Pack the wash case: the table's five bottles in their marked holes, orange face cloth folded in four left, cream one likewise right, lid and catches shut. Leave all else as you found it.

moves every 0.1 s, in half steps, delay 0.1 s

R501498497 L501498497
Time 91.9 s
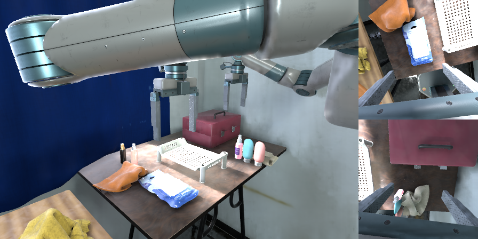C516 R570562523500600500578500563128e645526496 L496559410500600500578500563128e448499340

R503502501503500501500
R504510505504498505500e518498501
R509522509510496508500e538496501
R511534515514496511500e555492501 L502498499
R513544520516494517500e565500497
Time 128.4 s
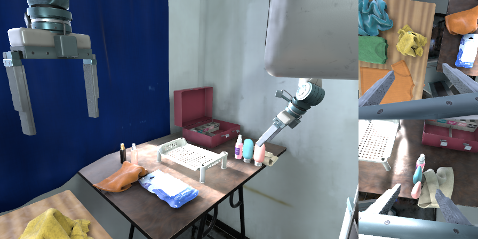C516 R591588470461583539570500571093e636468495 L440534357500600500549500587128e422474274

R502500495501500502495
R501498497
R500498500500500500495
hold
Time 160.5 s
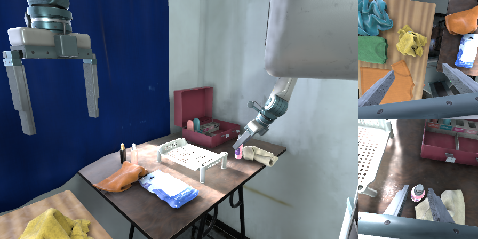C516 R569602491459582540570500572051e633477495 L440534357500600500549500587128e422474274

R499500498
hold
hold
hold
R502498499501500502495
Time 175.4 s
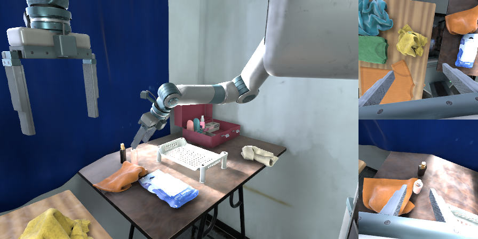C516 R456588462450582529550499587060e567531477 L440534356500600500549500587128e422474274

R479534512e481502493
R482534513500500500496
R482534513
R482532513500500500497
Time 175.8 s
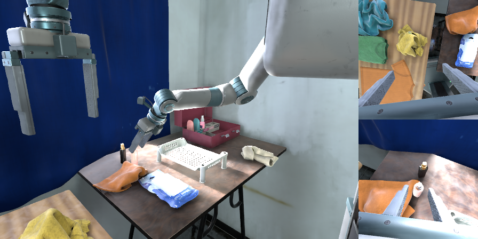C516 R452594463450582528550500587052e565532475 L440534356500600500549500587128e422474274

R483528510500500500495
R486522508
R492516506
R495508504
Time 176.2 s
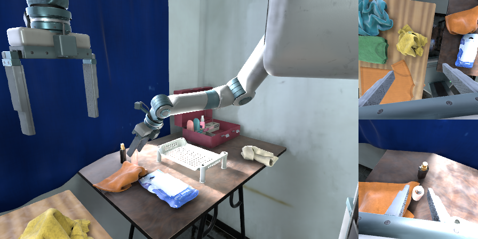C516 R449599465451582529550500587047e562533474 L440534356500600500549500587128e422474274

hold
hold
R502498499
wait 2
R502498499498500501495
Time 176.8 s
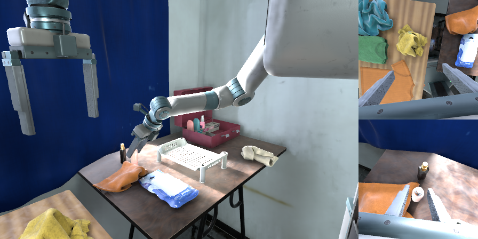C516 R448601466451582529550500587047e562533473 L440534356500600500549500587128e422474274

hold
R502498499500500500495
hold
R502498499500500500495
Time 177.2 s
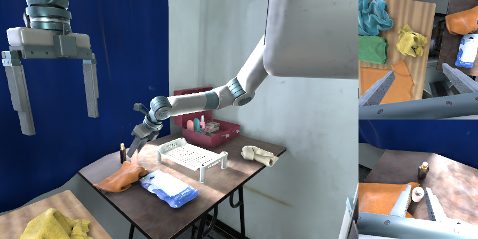C516 R448601466450582528550500587037e562533473 L440534356500600500549500587128e422474274

R502498499
R502498499500500500495
hold
R502498499500500500495
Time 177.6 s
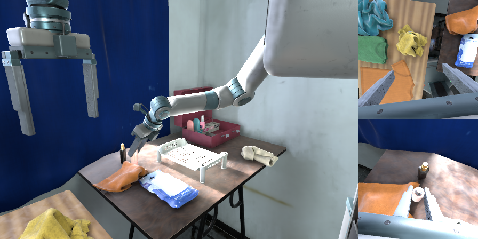C516 R448601466450582528550500587028e562533473 L440534356500600500549500587128e422474274

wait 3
R502484499
R504466500
R504442500
R504422500
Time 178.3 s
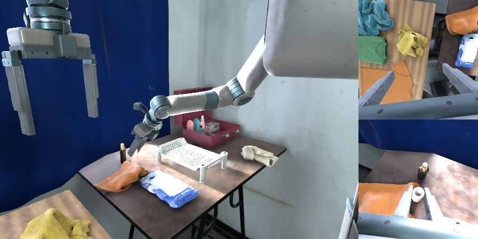C516 R448600466451582528550500587028e562533474 L440534356500600500549500587128e422474274

R503406501e491468528
R505400502e491464533
R519404513500502500500e501462537
R535416528500504500500
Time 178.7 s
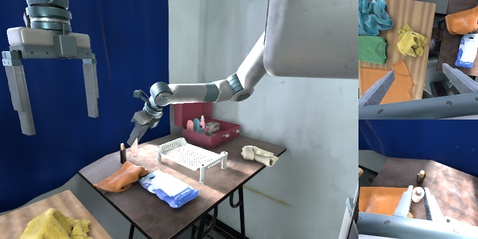C516 R449586466450582528550500587028e562528478 L440534356500600500549500587128e422474274

R554442546500506500500
R567466562500508500500
R577484569500510500500
R581492573500510500500
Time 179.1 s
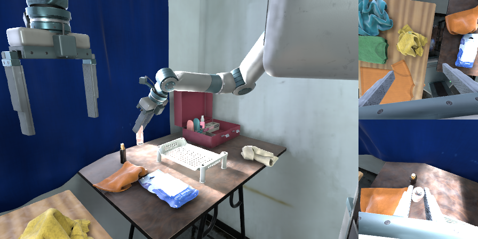C516 R455575472451582529552500585028e568523484 L440534356500600500549500587128e422474274

R583494572500510500500e578464533
R581494573500510500500e577460531
R581494573500510500500e577456529
R582494575502510499500
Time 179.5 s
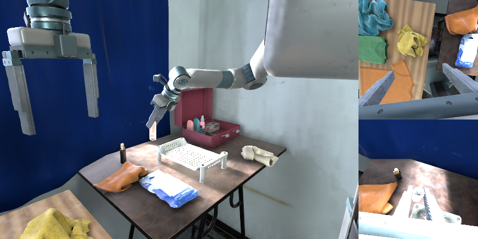C516 R468574484453582532557500582028e581518490 L440534357500600500549500587128e422474274

R582496575502510499500
R582496575500512500500
R581494573500512500500
R581494573500510500500
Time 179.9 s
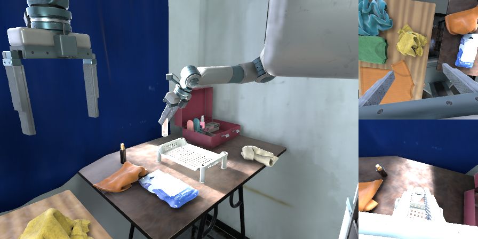C516 R481574497455582535561500579028e594510494 L440534357500600500549500587128e422474274

R580494571500510500500
R581494573500510500500
R581496573500510500500
R582496575502510499500e556436512
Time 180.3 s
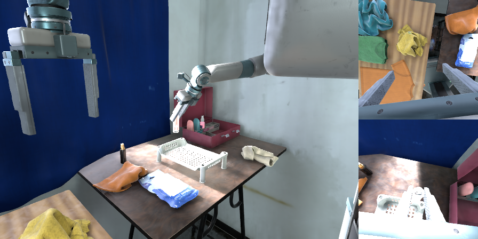C516 R494573509457582537566500575028e606502496 L440534357500600500549500587128e422474274

R581498573502510499500
R580500571500508500500
R580500571500508500500
R580500571500508500500
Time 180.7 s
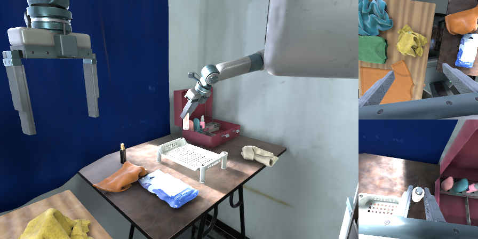C516 R507573521459582540570500572028e616491498 L440534357500600500549500587128e422474274

R578500572500508500500
R579500574500508500500
R577500575
R577502573502506499500
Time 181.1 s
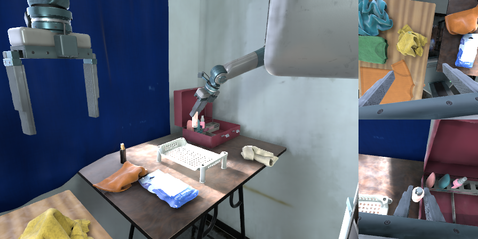C516 R520574533461582541573500569028e623481498 L440534357500600500549500587128e422474274

R577502573502506499500
R577502573502508499500
R577502575
R578502572500506500500
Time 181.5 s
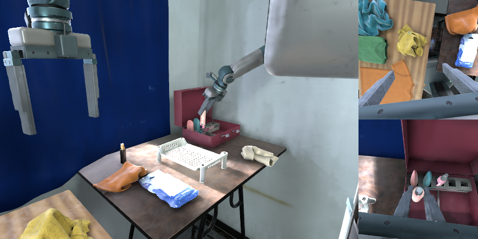C516 R532575546462582543575500566028e627474498 L440534357500600500549500587128e422474274

R579502574500508500500
R575502574500508500500
R566502580
R554506586502506499500
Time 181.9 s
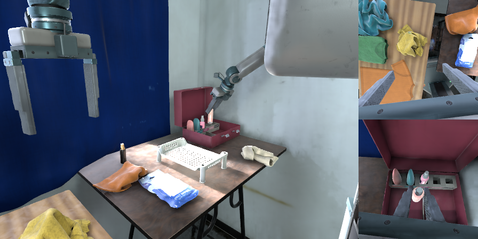C516 R543576557464582544577500563028e629468498 L440534357500600500549500587128e422474274

R528508593
R503512595502504499500
R479512595
R464516591
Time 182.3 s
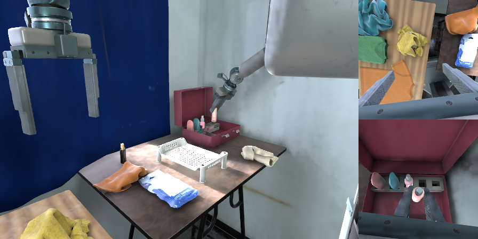C516 R551577571465582545579500561028e628472498 L440534357500600500549500587128e422474274

R461528574
R467538554
R479542531
R490538513
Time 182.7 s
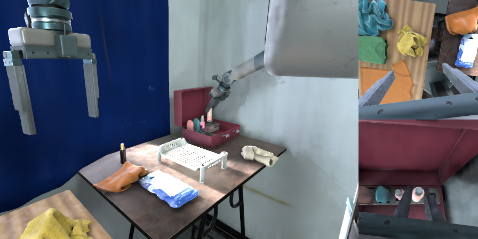C516 R545582587465582545579500561028e618486499 L440534357500600500549500587128e422474274

R497524503
hold
hold
hold
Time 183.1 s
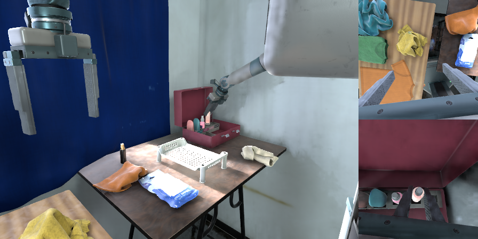C516 R544588589466582545579500561028e613491499 L440534357500600500549500587128e422474274

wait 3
R500494496
R499494494
hold
R500496496
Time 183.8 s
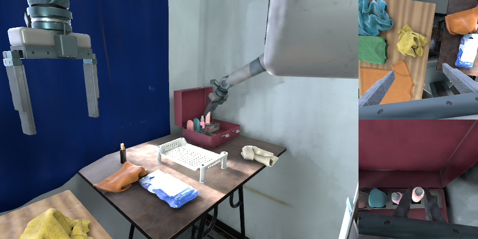C516 R543588589466582545579500561028e613491499 L440534357500600500549500587128e422474274

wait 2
R501498497
R501504497
R503508497
R503512497
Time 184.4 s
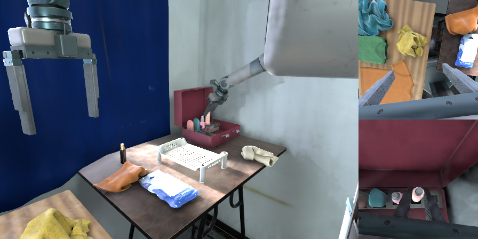C516 R543588589466582545579500561028e613492499 L440534357500600500549500587128e422474274

R502512495
R500512496
R500496496
hold
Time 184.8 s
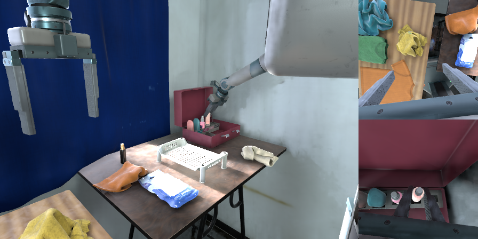C516 R544589589465582546580500561028e613493498 L440534356500600500549500587128e422474274

hold
hold
hold
hold
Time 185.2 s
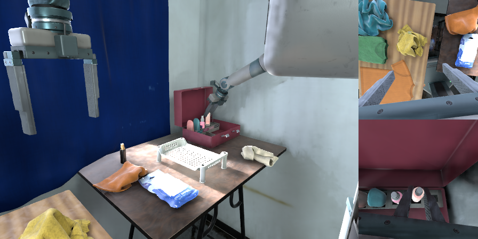C516 R544589589466582545580500561028e613492498 L440534357500600500549500587128e422474274

hold
R502494495
R505492496
R506492495
R505496496
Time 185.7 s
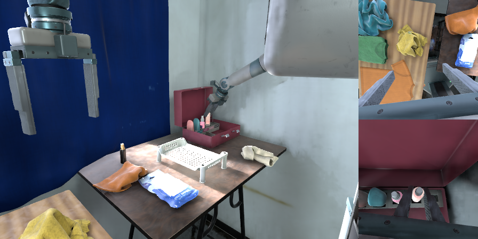C516 R544589588466582545579500561028e613492498 L440534357500600500549500587128e422474274

R503500497
R501504497
R501506497
R500508496
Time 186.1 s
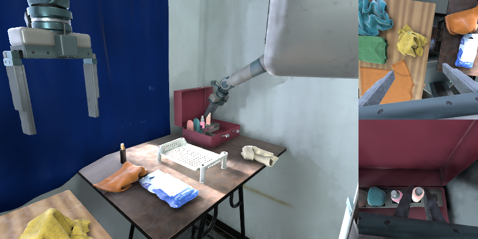C516 R544589588466582545579500561028e613492498 L440534357500600500549500587128e422474274

R500510496
R500512496
R503512497
R503512497
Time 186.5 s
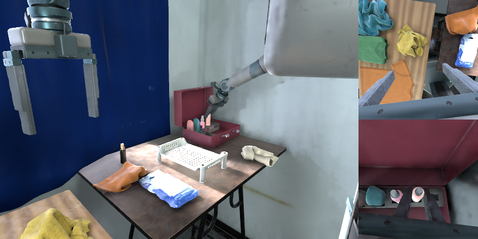C516 R544592588466582545579500561028e613494498 L440534357500600500549500587128e422474274

R501510497
R501510497
R501510497
R501512497
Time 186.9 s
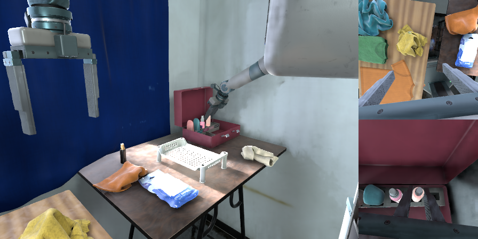C516 R544594588466582545579500561028e612496498 L440534357500600500549500587128e422474274

R501512497
R501512497
R501510497
R501510497
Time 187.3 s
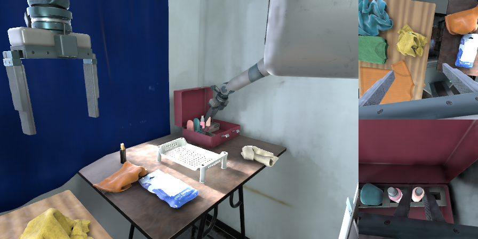C516 R544597588466582545579500561028e610498497 L440534357500600500549500587128e422474274

R500512496
R500512496
R500512496
R503510497
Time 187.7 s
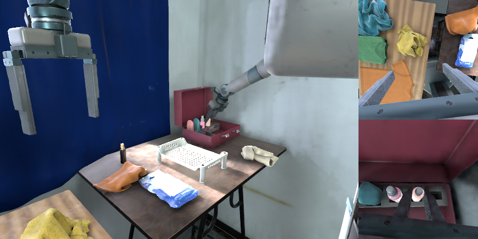C516 R544599588466582545579500561028e609500497 L440534357500600500549500587128e422474274

hold
R501496497
hold
hold
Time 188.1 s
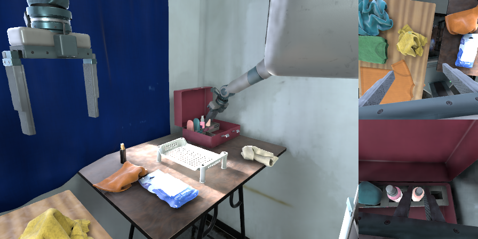C516 R544600588465582546579500561028e608500496 L440534356500600500549500587128e422474274

hold
hold
hold
R501496497500500500515
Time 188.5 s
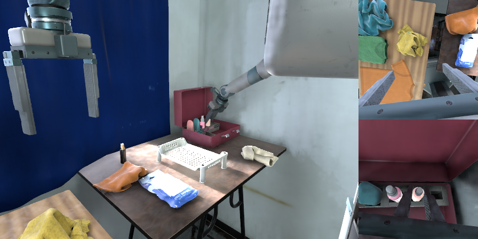C516 R544600588465582545579500561028e609500496 L440534357500600500549500587128e422474274

R501496497500500500509
R501496497
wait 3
R506482489
R513466481
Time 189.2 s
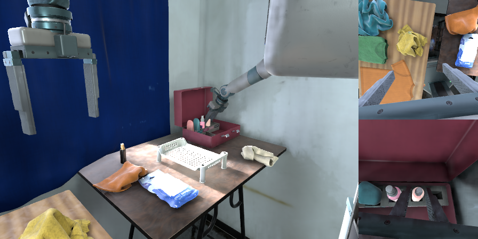C516 R544600588465582545579500561037e609500496 L440534357500600500549500587128e422474274

R523444468
R528430455500500500504
R524420437498496501500
R517418420498494501506
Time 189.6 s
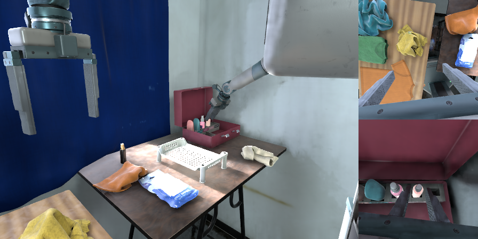C516 R547593585466582546580499561041e616492497 L440534357500600500549500587128e422474274

R505422408498490501500
R494428399501490502503
R477440394501490502500
R461452393501490502500
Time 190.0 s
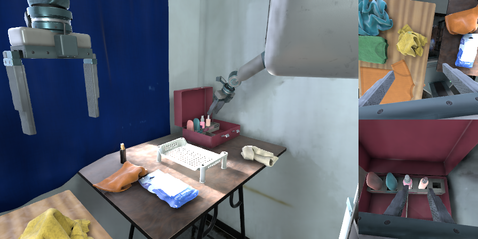C516 R549581572464582544577499564050e627475498 L440534357500600500549500587128e422474274

R441468397502490504500
R428482403502490504500
R419492407502490505500
R415496409502492505505
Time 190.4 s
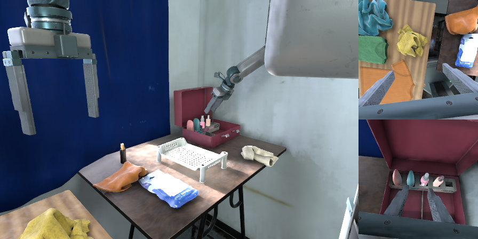C516 R541575556461581544574500567050e630469498 L440534357500600500549500587128e422474274

R414496411502492505500
R412496410502492505500
R412496412503492503497
R412498412504494505500
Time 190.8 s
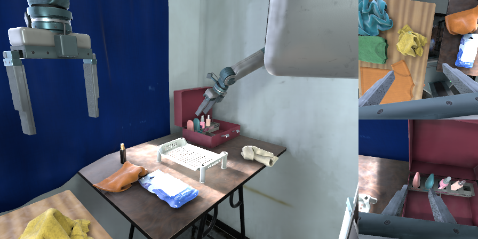C516 R527575542457579543571500571055e628477497 L440534357500600500549500587128e422474274

R413498414504494505500
R413498414504492505500e457576493
R413498414503492503500
R414498411503492503500
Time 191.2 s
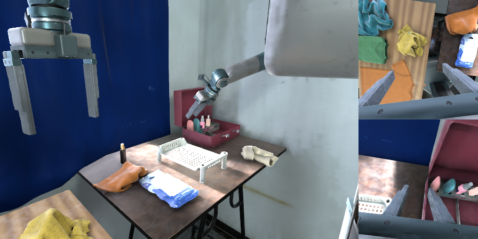C516 R513575528454578543568500573052e623489496 L440534357500600500549500587128e422474274

R414496411502492505505
R414498411502494505500
R414498411504494505500
R414500411504494505500
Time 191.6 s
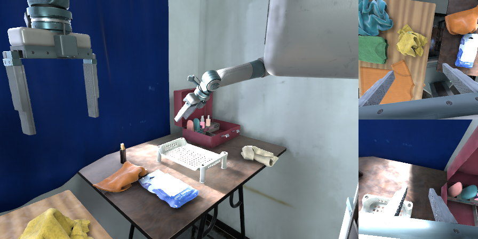C516 R499575514450576542565501576057e614502494 L440534357500600500549500587128e422474274

R414498411504492505500e425574474
R412498412504492505500e421570474
R414500411503492503500
R414500411503492503503
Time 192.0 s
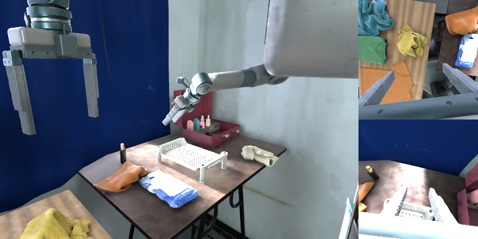C516 R484575500447574541562500579057e603514490 L440534357500600500549500587128e422474274

R413500414502494504500
R412504417502494505496
R410510422502494505500
R408520427e406550452
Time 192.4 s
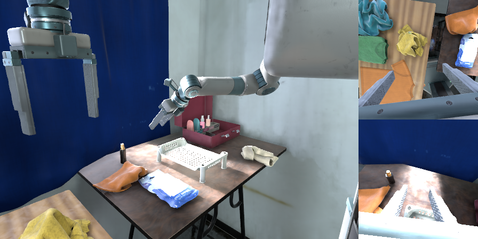C516 R470576486444572540559500581056e589525484 L440534357500600500549500587128e422474274

R406530441
R404540451503498501500
R409544464
R419542471
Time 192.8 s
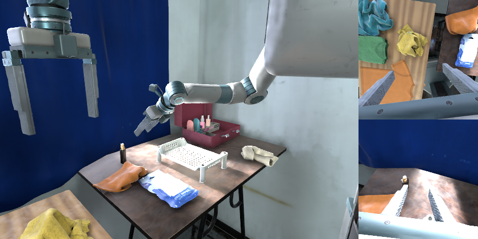C516 R455580476442571540557500582056e575533476 L440534356500600500549500587128e422474274

R436534478
R451524485
R474514490
hold
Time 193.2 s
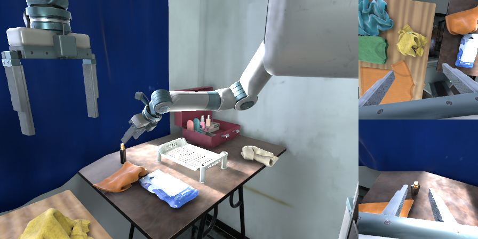C516 R443587472442571541557500582056e564537469 L440534356500600500549500587128e422474274

hold
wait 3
R503500501
R503500503
hold
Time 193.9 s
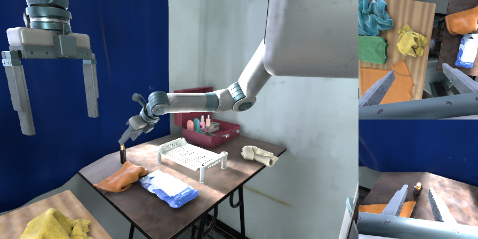C516 R441588471442571540557500582056e562538468 L440534356500600500549500587128e422474274

hold
hold
hold
R497504503501500502497
R494510505501500502495
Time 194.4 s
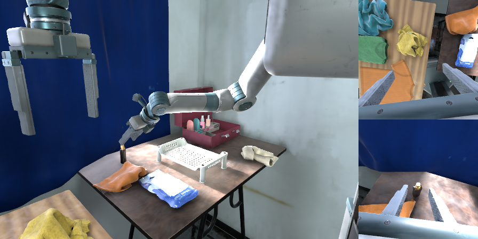C516 R441588472442571540557500582056e562538468 L440534356500600500549500587128e422474274

R486518508502500504495
R483522510502500505500
R479528512503502507495
R477530512503502507500e483508486
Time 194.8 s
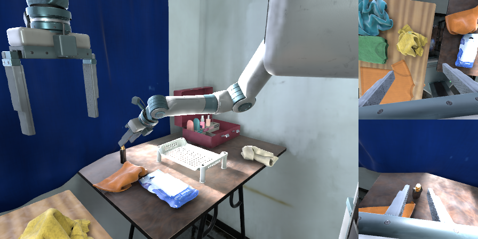C516 R439591474441569541557500582042e561538467 L440534356500600500549500587128e422474274

R477530512505502506495
R481526515505500506500
R483522512504500505496
R489516509502500505500
